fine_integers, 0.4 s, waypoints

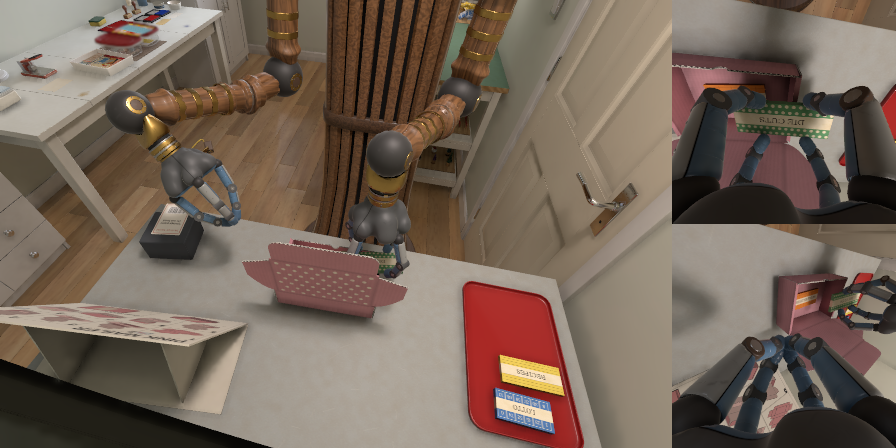R 496 -276 189, 13 62 -77, 61 56 55, 0, tips 0 -9 180, 8 1 179, -2 9 180, -10 -1 179. L 490 66 123, 10 3 -99, -79 61 -6, 77, tips 0 50 178, 49 1 178, -1 -47 178, -51 -2 178. Base. Camera 948 48 751, -65 -11 -75, -20 98 3
49597,-27617,18910,-10029,-26886,-10110,0,0,-858,18020,799,119,17937,-213,897,17999,-1033,-105,17864,49014,6564,12256,-13382,27303,-296,7665,0,4967,17840,4854,61,17808,-92,-4658,17804,-5098,-163,17794,0,0,0

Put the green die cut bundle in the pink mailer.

49576,-27656,18902,-10024,-26894,-10111,0,0,2406,15572,-3453,-8,14367,1,-3494,14354,3043,-28,14450,49657,-3022,11895,-13691,27542,-370,6215,0,4448,17696,4656,-47,17768,68,-4535,17780,-4290,476,17552,-9,-8,-1
